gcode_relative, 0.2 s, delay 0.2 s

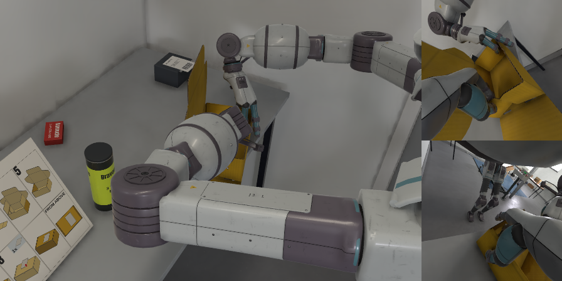R 654 -410 863, 4 -4 -100, -74 67 -5, 57, tips 20 36 153, 33 157 139, 6 70 154. L 661 -164 878, 33 16 -93, -44 90 0, 0, tips 22 -49 152, 29 -66 154, 6 -65 154. Base. Camera 204 752 1810, 33 -69 -65, -88 -47 4

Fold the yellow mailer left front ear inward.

T1 G91 G1 X0.0 Y0.0 Z0.0 A0.0 B0.0 C0.0 S34.8
T1 M100 (middle) 0.3 -2.9 -2.7
